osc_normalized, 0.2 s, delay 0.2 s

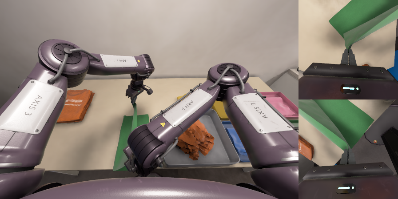R 235 68 192, 19 34 -92, -72 -59 -37, 2. L 557 92 191, -7 24 -97, -80 57 20, 2. Base. Head 0 50. Camera 132 -15 722, 64 1 -77, 0 -100 -1

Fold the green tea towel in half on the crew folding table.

[-0.001, -0.011, 0.001, 0.003, 0.000, 0.000, 1.00, 0.000, -0.009, 0.001, 0.000, 0.000, 0.000, 1.00, 0.000, 0.131, 0.001, 0.000, 0.000]
